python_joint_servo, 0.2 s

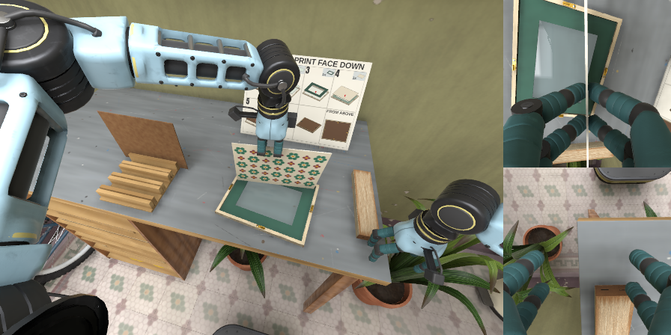R joints 57 70 -72 123 74 -85 -38, 386 -262 915, 0 0 -100, 0 100 0, 80, tips 19 -48 131, 19 48 131, -19 48 131, -19 -48 131. L joints 116 23 -113 92 -76 73 69, 520 69 1058, 18 0 -98, 98 8 18, 0, tips 19 5 130, 19 -7 130, -19 -6 131, -19 6 130. Torso joints 736. Base. Head 14 49. Camera 130 18 1434, 64 16 -75, 25 -97 0
right.servo_j([1.003, 1.219, -1.249, 2.149, 1.293, -1.492, -0.656])
right.gripper.move(0.080)
right.move_thumb(0.019, -0.048, 0.131)
right.move_index(0.019, 0.048, 0.131)
right.move_middle(-0.019, 0.048, 0.131)
right.move_ring(-0.019, -0.048, 0.131)
left.servo_j([2.019, 0.407, -1.970, 1.609, -1.331, 1.277, 1.200])
left.gripper.move(0.000)
left.move_thumb(0.019, 0.005, 0.130)
left.move_index(0.019, -0.007, 0.130)
left.move_middle(-0.019, -0.006, 0.131)
left.move_ring(-0.019, 0.006, 0.130)
torso.move(0.736)
base.move(0.000, 0.000, 0.000)
head.move(0.249, 0.849)

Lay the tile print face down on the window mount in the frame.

left.servo_j([2.007, 0.411, -1.968, 1.596, -1.334, 1.266, 1.165])
left.move_thumb(0.019, -0.008, 0.124)
left.move_index(0.019, 0.014, 0.118)
left.move_middle(-0.019, 0.015, 0.119)
left.move_ring(-0.019, -0.014, 0.119)
